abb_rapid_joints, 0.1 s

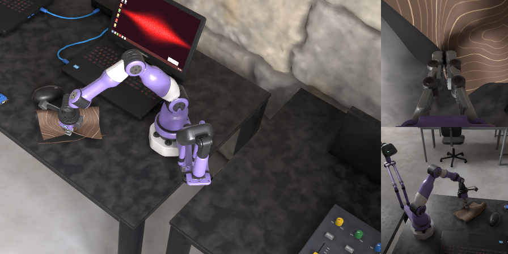R joints -10 34 101 26 44 -164, 343 -29 771, 2 -32 -95, -41 -87 28, 3. Camera 287 1290 2234, -18 -66 -73, -98 13 12
MoveAbsJ [-10.0,34.3,100.7,26.0,44.1,-164.2], vmax, fine, tool0;
g_MoveTo 3.0;

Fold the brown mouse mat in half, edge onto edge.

MoveAbsJ [-12.1,35.5,100.3,28.5,43.8,-162.8], vmax, fine, tool0;
g_MoveTo 0.0;
